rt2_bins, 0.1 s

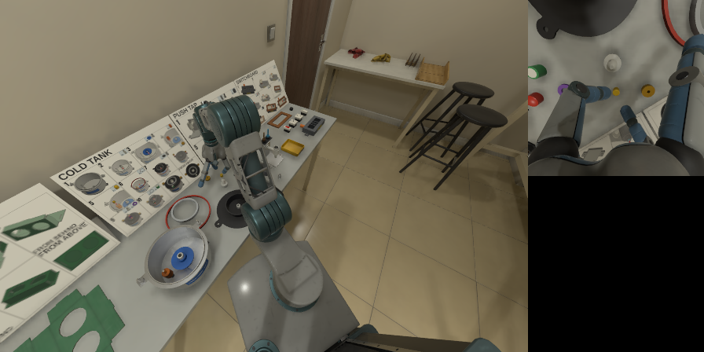R 610 78 58, 0 0 -100, 82 57 0, 30, tips 0 -24 157, 124 0 138, 0 25 157, -124 0 138. Base. Camera 9 130 679, 58 -28 -77, -43 -90 0

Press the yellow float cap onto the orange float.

0 128 128 120 128 128 128 208 128 128 128 128 128 128 128 128 128 128 128 128 128 128 128
